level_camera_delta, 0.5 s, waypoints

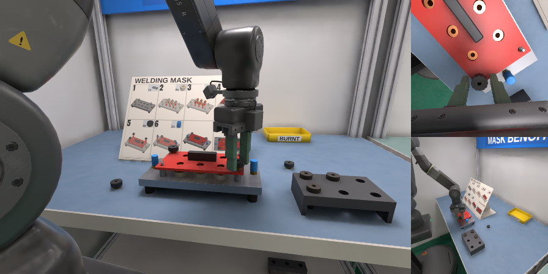R 67 178 424, -1 100 0, 68 1 73, 36. Base. Camera 265, 0 28 96, 100 2 0

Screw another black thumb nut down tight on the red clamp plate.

R500500499500369500500 B500500500
